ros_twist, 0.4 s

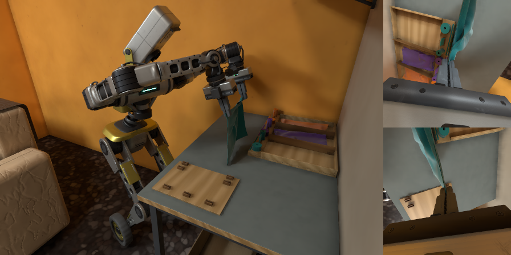R 498 81 982, 29 18 -94, 90 28 33, 2. L 432 287 983, 33 9 -94, -90 -28 -34, 2. Base. Camera 992 -586 1321, -65 63 -44, 70 72 -1

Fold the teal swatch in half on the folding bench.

right_twist: {linear: {x: -0.079, y: -0.020, z: -0.052}, angular: {x: -0.11, y: 0.33, z: 0.00}}
right_gripper: {position: 0.000}
left_twist: {linear: {x: -0.078, y: -0.027, z: -0.054}, angular: {x: -0.10, y: 0.33, z: 0.00}}
left_gripper: {position: 0.000}
cmd_vel: {linear: {x: 0.000, y: 0.000}, angular: {z: 0.000}}
